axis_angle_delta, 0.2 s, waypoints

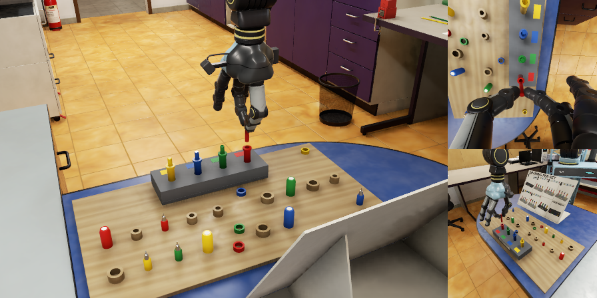R 647 -392 152, 6 -4 -100, 79 -61 7, 4, tips 0 -16 175, 30 95 176, 0 12 177, -30 95 176. Camera 254 378 566, 44 -75 -49, -87 -49 -3

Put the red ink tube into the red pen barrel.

position: 0.0 0.0 0.0; rotation: -0.19 0.93 -0.31 0.2; gripper: 0.0; thumb: 0.0 0.7 -0.2; index: 0.0 0.0 0.0; middle: 0.0 -0.9 -0.4; ring: 0.0 0.0 0.0
